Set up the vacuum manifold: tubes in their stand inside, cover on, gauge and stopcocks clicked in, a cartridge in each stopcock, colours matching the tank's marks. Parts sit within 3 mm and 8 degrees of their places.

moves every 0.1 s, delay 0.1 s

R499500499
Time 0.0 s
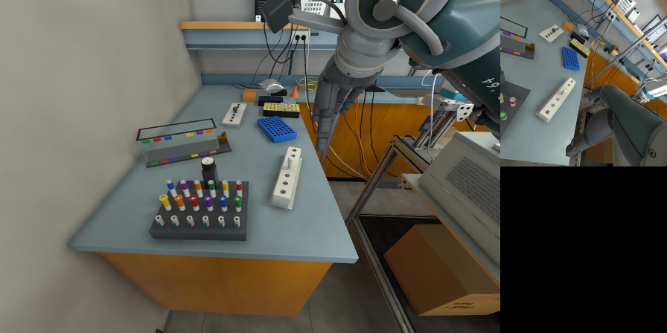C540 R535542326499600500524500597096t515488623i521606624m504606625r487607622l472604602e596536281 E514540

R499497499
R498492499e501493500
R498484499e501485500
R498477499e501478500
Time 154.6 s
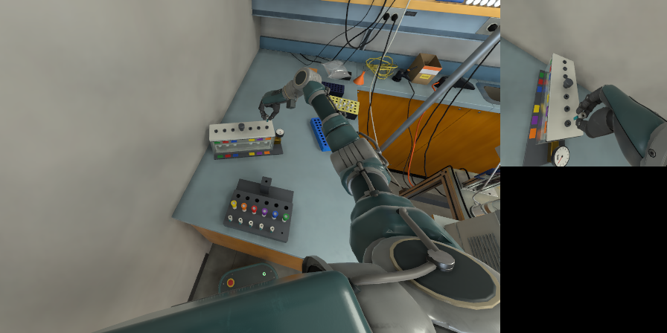C559 R522637400494600503408493539006t515536624i524557626m506558625r490542558l478541552e564593312 E487558

R499500511
R500500503t500505499
R500499500t500504499i499497499l501500501
Rr500500501
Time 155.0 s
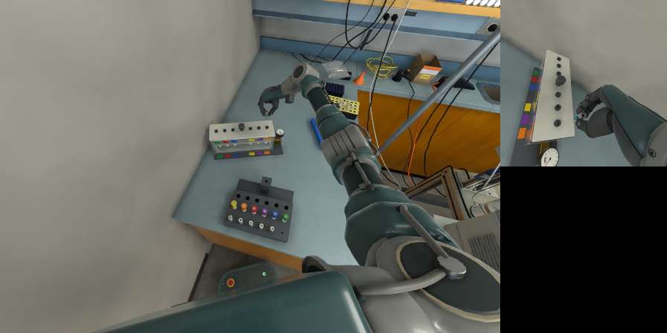C559 R522637404494600503408493538006t515536624i524557626m506557625r490542558l478541552e560590315 E487558

Rl500499501
Rl500499501
R499500498
hold
hold
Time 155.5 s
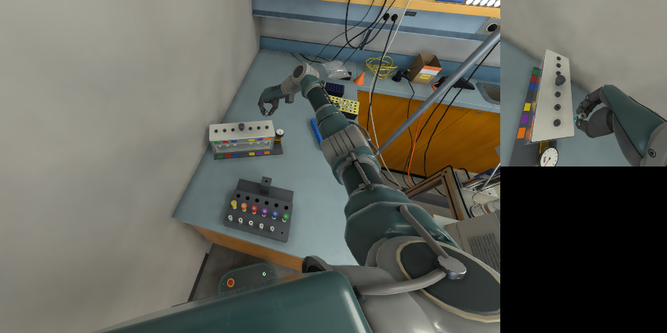C559 R521638404494600504408493539006t515536624i524557626m506557625r490542559l479540554e560590315 E487558

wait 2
R499498497
R500498495
R500498495
hold
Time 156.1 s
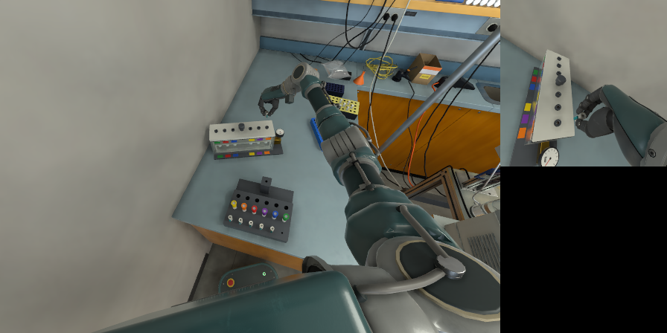C559 R522637403494600504408494539006t515536624i524557626m506557625r490542559l479540554e561590315 E487558

hold
hold
hold
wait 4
R500500492500501500500
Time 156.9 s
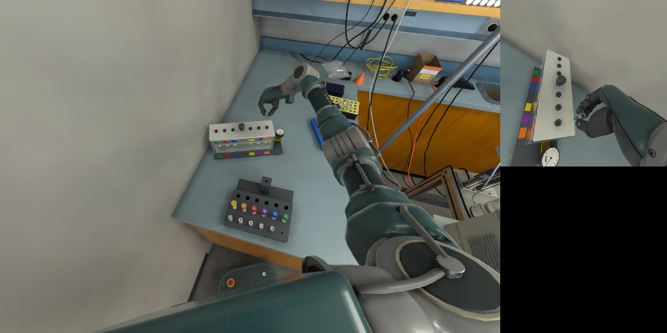C559 R522637403494600504408493539006t515536624i524557626m506557625r490542559l479540554e561590315 E487558

R500501486501502500500
R501503482501503501500
R501504483500503501500
R500506488
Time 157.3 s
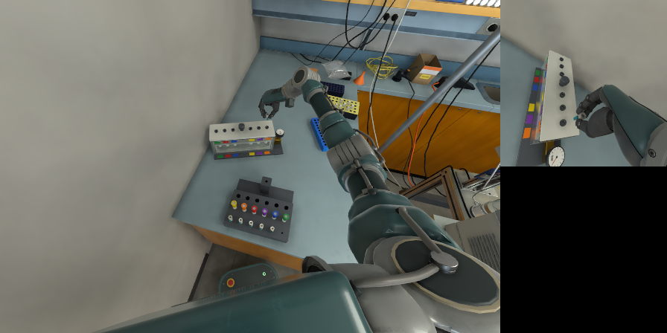C559 R522638399494600505409493541006t515536624i524557626m506557625r490542559l479540554e566595310 E487558

R499506492500501500500
R499506495
R500506497
R500506498
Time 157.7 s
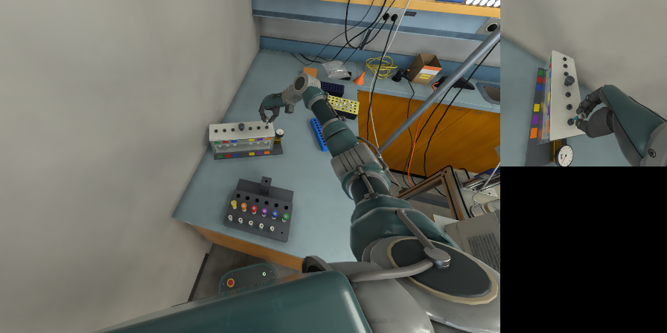C559 R522641396494600505410493542006t515536624i524557626m506557625r490542559l479540554e569598308 E487558

R499506498
R499505498
R499504498
R499502498
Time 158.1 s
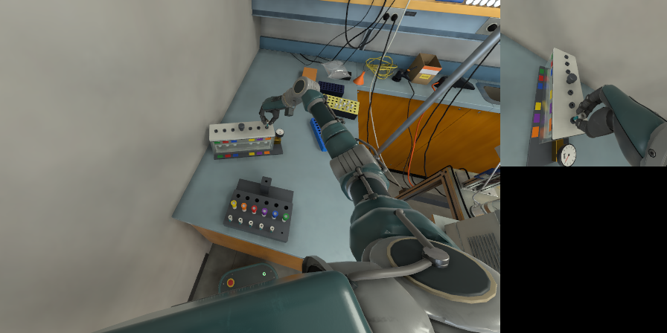C559 R522644396494600504410493542006t515536624i524557626m506557625r490542559l479540554e568599307 E487558

hold
hold
R499504499t500506498i500498499
R499507499m500497498
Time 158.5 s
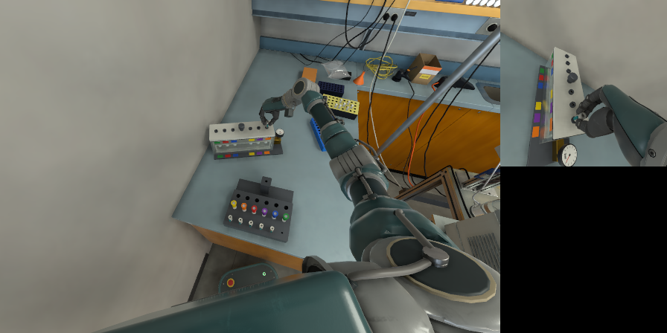C559 R522644396494600505410493542006t515536624i524557626m506557625r490542559l479540554e568599307 E487558

R499506498t500507498r499500499l500501499
Ri499497499
Rt500508498m499497499r500501498
Rt500509497i499496499m499496498r500501498l500500499
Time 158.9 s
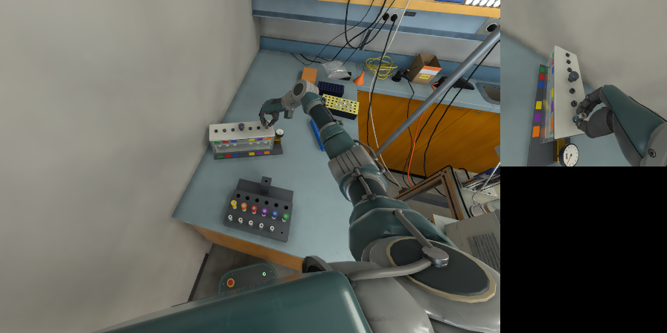C559 R522646396494600505410492542006t515536624i524557625m506557624r490543557l478541552e567599307 E487558

Rl500500498
hold
Rr500500499
R499498498
R500496498
R500496498t500508498i499497499m500497499l500501500
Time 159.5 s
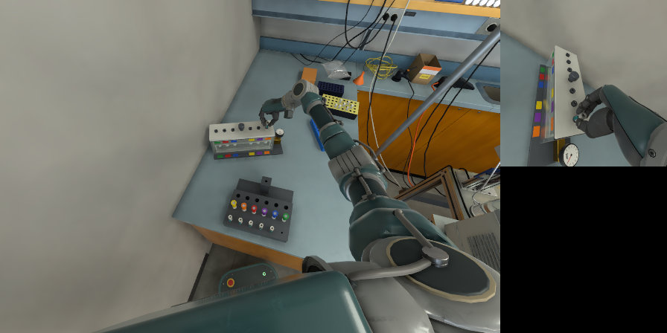C559 R522646396494600504410493542005t515536624i524557625m506557624r490543556l478541551e567599307 E487558

Rt500506498i499498499
Rr500500501l501500501
R499498498
hold
hold
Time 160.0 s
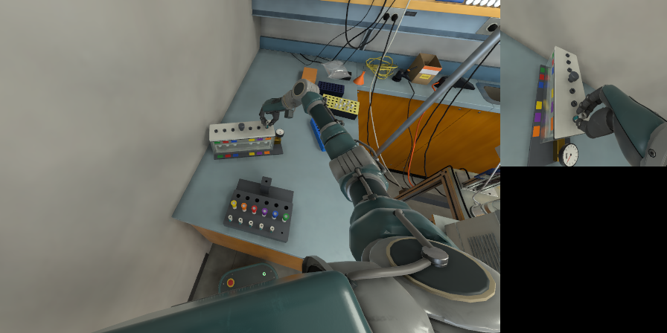C559 R522645396494600504410493542006t515536624i524557625m506557624r490543557l478541552e568599307 E487558

R499500499
R499502498
hold
hold
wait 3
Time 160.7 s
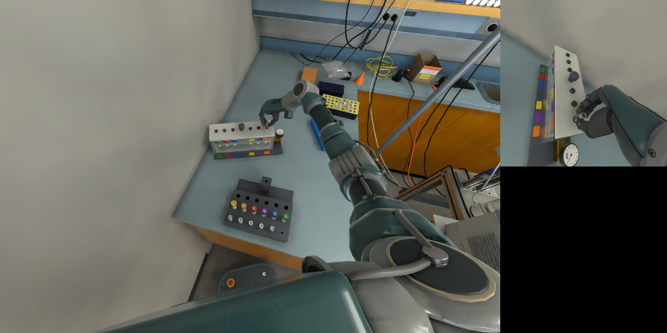C559 R522646396494600505410493542006t514536624i523557625m506557624r490543557l478541552e568599307 E487558

R499500499
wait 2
Rt500505499m500497499
Rt500502500i500499500m500499500
Rt500499500i500501500m500501500
Rt500499500i500502500m500502500
Rt500498500i500502500m500502500
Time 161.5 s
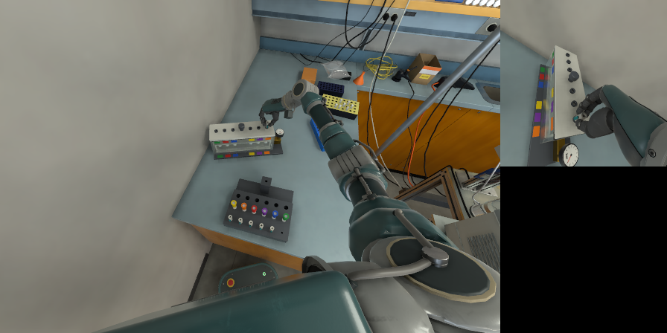C559 R522646396494600504410493542008t514535624i524558625m506558624r490543557l478541552e567599307 E487558

R499500498t500498500i500503500m500503500
Rm500502500
Ri500502500m500501500r500500501l500500501
R500497498t500499500i500502500m500501500r500500502
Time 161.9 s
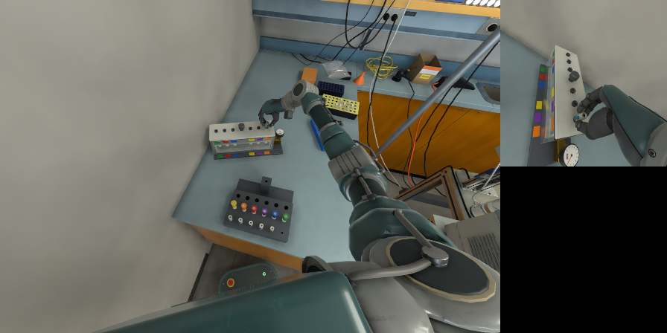C559 R522646396494600504410493542013t514533624i524561625m506561624r490543557l478541552e567599307 E487558

R500488497t501498500m500501501r500497504l500498505
R499480493500501500500r500497504l500499504
R499481476500502500500m500501501r500499502l500499502
R500490457500503500500r500500502l500500502
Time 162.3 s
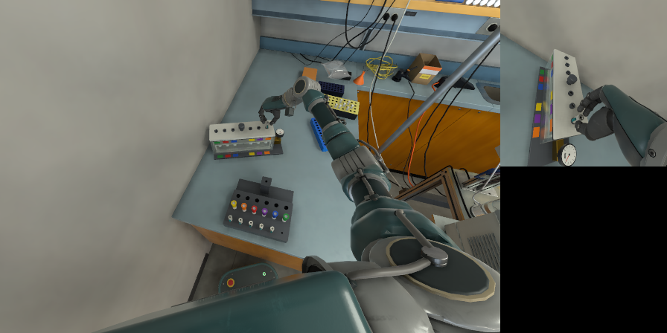C559 R522641394494600505410493543016t515531624i524562625m506562625r490540562l478540556e569599306 E487558

R500498444500504500500r500500502
R500502442500505500500
R499507443500506500500r500500502l501500502e536508461
R498508444500506500500r500500502
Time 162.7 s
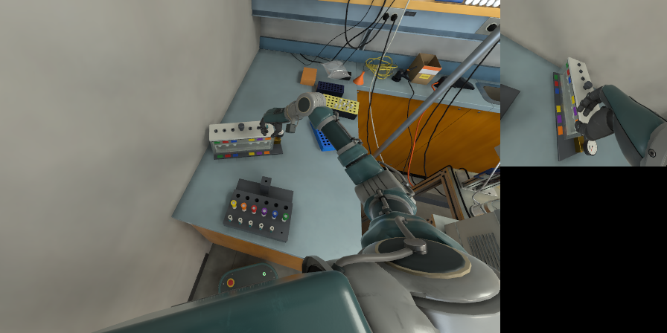C559 R522641371495600506414493550016t515531624i524562625m506562625r490540564l478540558e587606288 E487558

R498509444499507500500r500500502
R499509444499507500500l500499501
R500510444499507500500
R500510444499507500500
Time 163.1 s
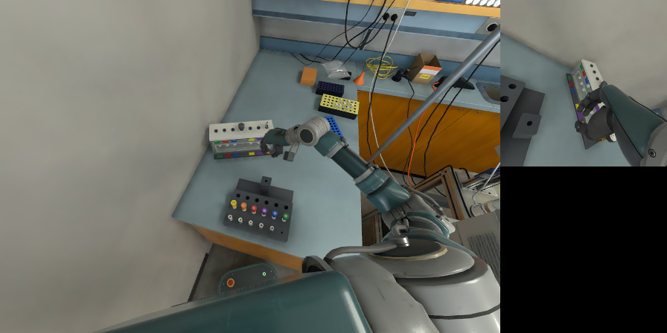C559 R522645348496600506419493558016t515531624i524562625m506562625r490540566l478539560e599606272 E487558

R499511444500507500500
R498512444500507499500e514500457
R499512444499507499500e510501456
R499512445499507499500
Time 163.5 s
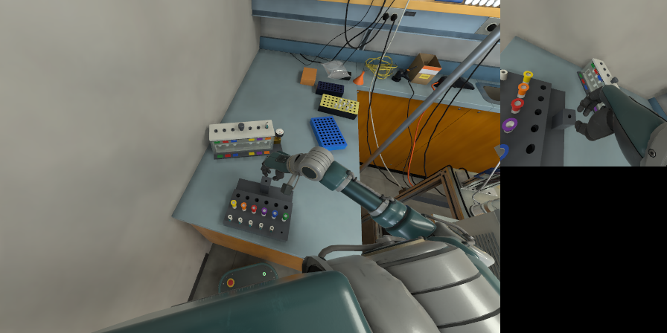C559 R522649329497600507424494565016t515531624i524562625m506562625r490540566l478539560e604606260 E487558

R499513445500506499500
R499513445500506499500
R499514445500505500500
R499514447500505500500
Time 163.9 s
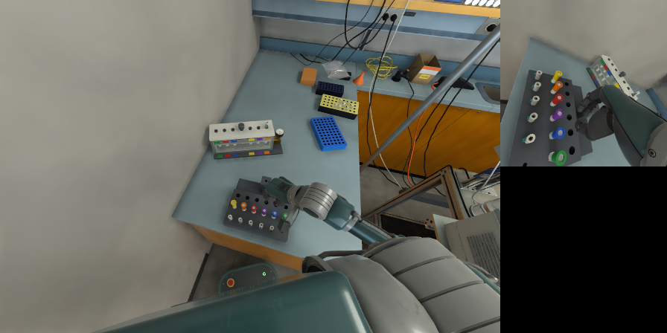C559 R522655307498600506431494572016t515531624i524562625m506562625r490540566l478539560e606606240 E487558

R499512455499504499500
R499509466
R499507479500501499500
R499505489
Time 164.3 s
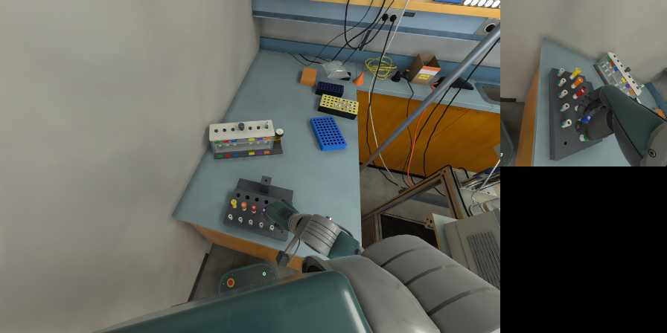C558 R522660290499600507434495575016t515531624i524562625m506562625r490540566l478539560e604603219 E487558

R499502495
R499501498
hold
hold
hold
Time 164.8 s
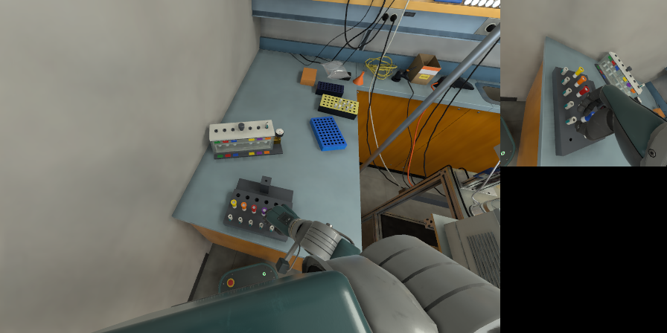C559 R522660288499600507434495575016t515531624i524562625m506562625r490540566l478539560e604603217 E487558

hold
hold
R498500502
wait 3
R499508501t500497500i500503500m501503500
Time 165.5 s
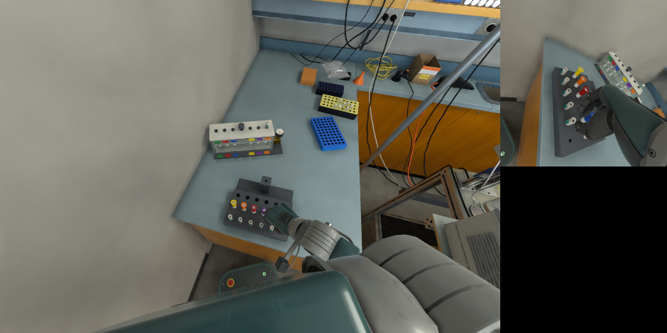C559 R522660288499600507434495575016t515531624i524562625m506562625r490540566l478539560e604604218 E487558

R498516502
R498520501
R498519500500500501500m500501500
R499515500
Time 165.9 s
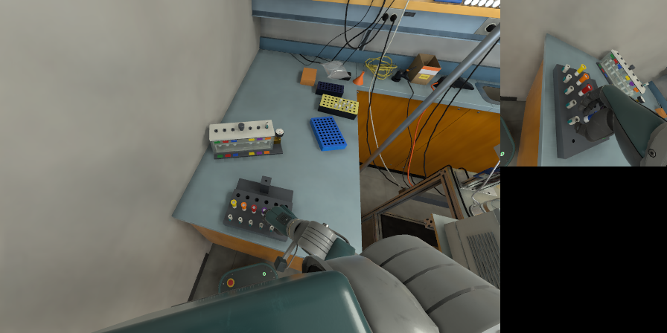C559 R522666289499600506434495575022t515528624i524565625m507565626r490540566l478539560e602606217 E487558

R499509500
R499504500
hold
hold
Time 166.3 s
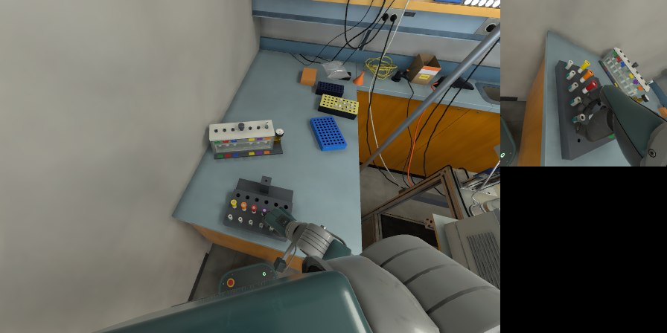C559 R522670289499600506434494575022t515528624i524565625m507565626r490540566l478539560e601606217 E487558

hold
Rt500504500i500496500m500494500
hold
Rt500504500i500495500m500494500
Rt500504500i500495500m500495499
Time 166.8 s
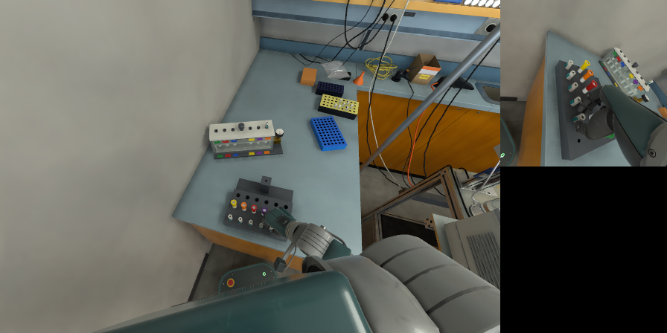C559 R522670289499600506434494575013t515532624i524561625m507560626r490540566l478539560e601606217 E487558

Ri500495500m500497500
Rt500504500
Rt500502499i500499499m500499499
Rt500506498i499498499m500497498r500501498l501501498
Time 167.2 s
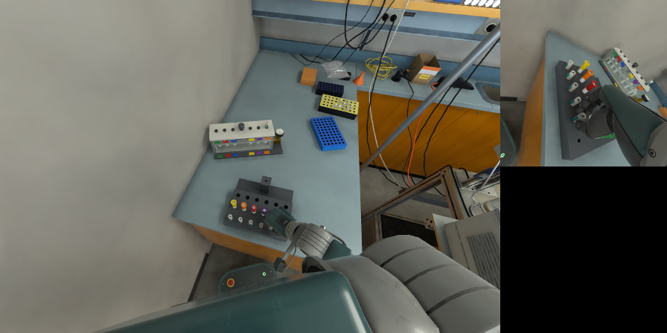C559 R522670289498600506434494575008t515534625i524558625m507557625r490540566l478539560e601606217 E487558

R499494500r500500497
R499484501t501507498i499497499r500500497l501500497
R498472507500499500500t500504499i500498499m499498500r500500497l500500498
R498463517499497500500r500500497l500500498
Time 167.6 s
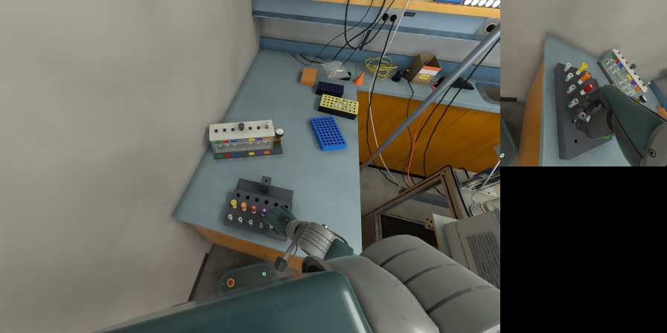C559 R522666289499600506434494575007t515535624i523558625m507556625r490540563l479539557e602605218 E487558

R496461530499496500500r500501498l500500498
R495466541500495500500r500501498l500501498
R494472548500495500500
R494477551500494500500
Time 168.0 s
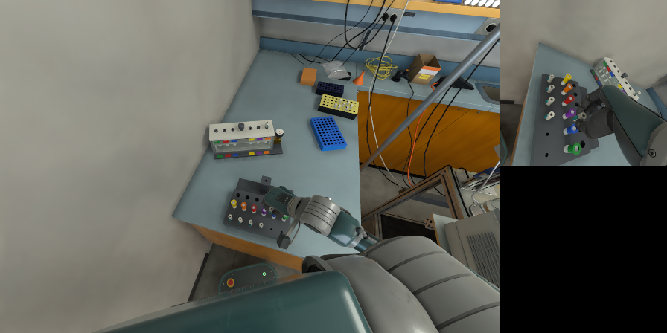C559 R520650305498600506429494570007t515535624i524558625m506556625r490541560l479540554e607605239 E487558

R494481553500494500500e496502554
R494484554500494501500e492502549
R494487554500493501500t500504499i499498500e488502546
R494488554500493500500t500505499i499497500l500500499
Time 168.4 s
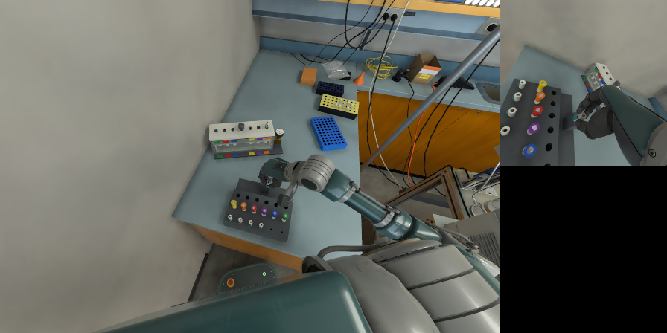C559 R519643327497600505423495564007t515535624i524558625m506556625r490541560l479541554e603606261 E487558

R494490554500493500500t500506498m500497498r499501499
R494491554500493501500i500496499m500497499r499501498
R494493554501493501500l500501499
R494493554501493500500
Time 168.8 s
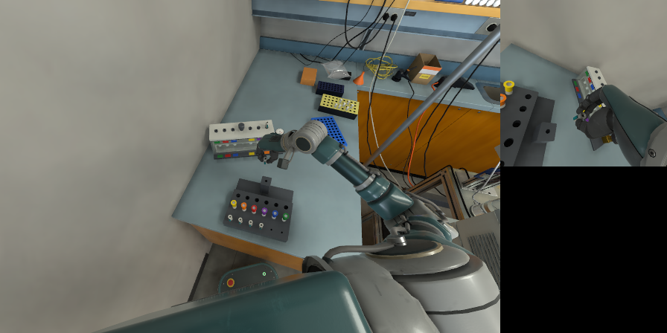C559 R517639349496600504417495556006t515535624i524557625m506556625r490542558l478541553e595607278 E487558

R494494554501493500500
R494495555500494500500
R495497555500494500500
R495497555501494500500
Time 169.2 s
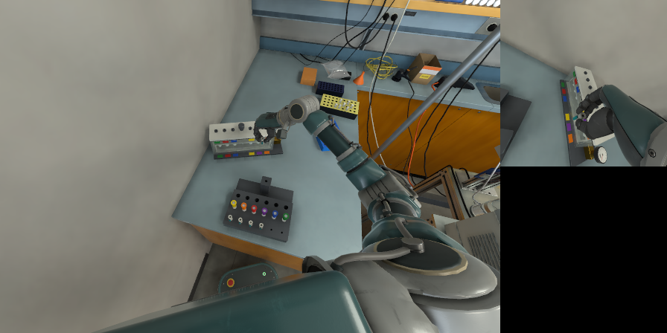C559 R515638369496600503413495548006t515535624i524557625m506555625r490542558l478542553e586606290 E487558

R494499554501495500500
R494500554501496500500
R495500549501496500500
R496500540501497500500
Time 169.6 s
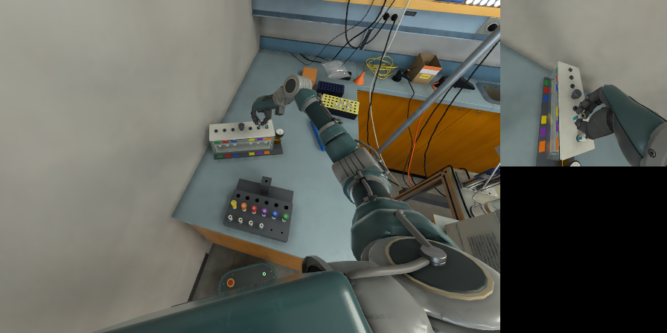C559 R513637392494600502409494542006t515535624i524557625m506555625r490542558l478542553e570600306 E487558

R497501527
R499501514501500499500
R500500506
R500500502t499504499i499498499m500498499
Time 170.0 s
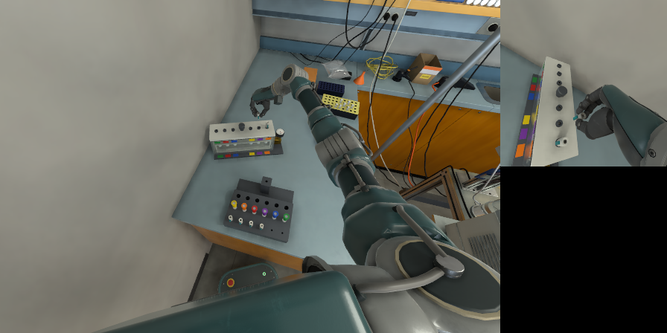C559 R512638403494600503408494539006t515535624i524557625m506555625r490542558l478542553e557591315 E487558

Rr500500501l501499501
hold
hold
hold
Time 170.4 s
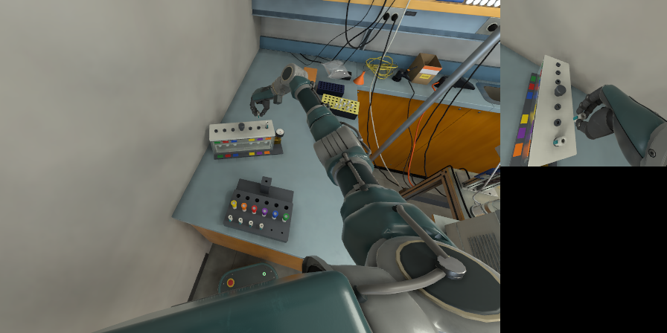C559 R512638403495600503408494540006t515535624i523557625m506555625r490542559l479541553e557591315 E487558

hold
R500498496
hold
hold
hold
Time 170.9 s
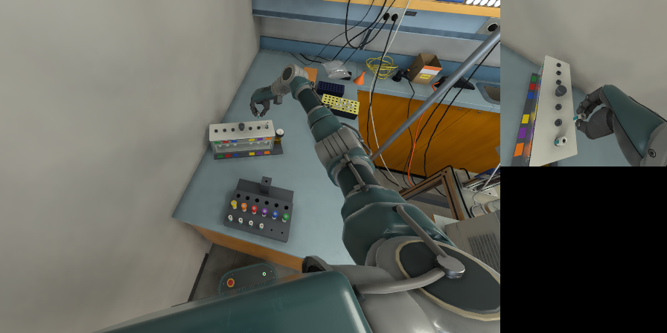C559 R512638403495600503408494540006t515535624i523557625m506555625r490542559l479541554e557591315 E487558

hold
R499499491500501500500
R500500484
R501503481500501500500
R500504484500502500500
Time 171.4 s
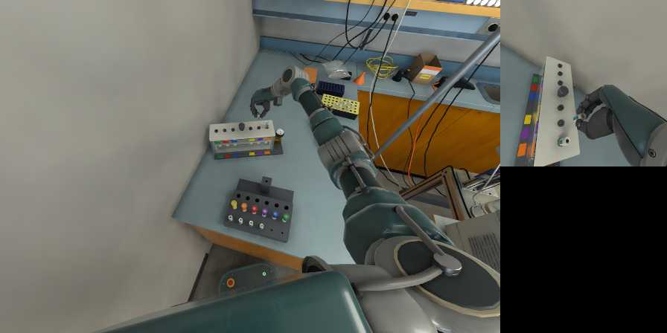C559 R513638400495600503409494541006t515535624i523557625m506555625r490542559l479541554e561594313 E487558

R499505488
R499506492
R500505495
R500504497
